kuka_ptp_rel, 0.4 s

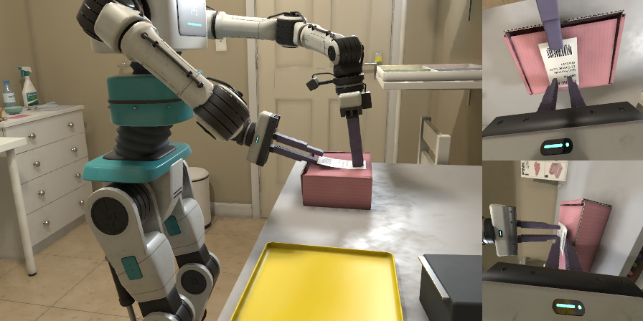R joints 53 12 -112 110 -23 -107 17, 450 -15 93, 95 -3 -31, -31 1 -95, 12. L joints 84 2 -99 65 81 -75 62, 546 -19 89, 14 0 -99, 4 100 0, 25. Torso joints 391. Base. Camera 508 -1043 361, -23 94 -26, 97 23 -4

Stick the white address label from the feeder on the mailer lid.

R: PTP_REL {A1 0.73, A2 0.74, A3 2.90, A4 5.69, A5 6.39, A6 -1.83, A7 -2.48}
L: GRIP(25.1)
